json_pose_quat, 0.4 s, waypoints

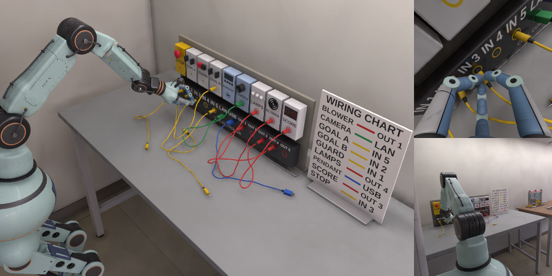R 696 33 81, 81 -18 -56, -58 -39 -71, 5, tips 0 -8 143, 12 4 145, -11 4 145. Base. Camera -138 -1333 1044, 45 67 -59, 83 -56 -1
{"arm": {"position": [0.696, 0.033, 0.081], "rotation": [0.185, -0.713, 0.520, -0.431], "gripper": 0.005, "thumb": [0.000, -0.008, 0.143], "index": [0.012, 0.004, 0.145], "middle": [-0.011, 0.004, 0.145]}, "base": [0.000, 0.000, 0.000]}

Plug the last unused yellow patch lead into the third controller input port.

{"arm": {"position": [0.702, 0.034, 0.083], "rotation": [0.186, -0.713, 0.521, -0.431], "gripper": 0.000, "thumb": [0.000, -0.005, 0.142], "index": [0.001, 0.001, 0.140], "middle": [0.000, 0.001, 0.140]}}
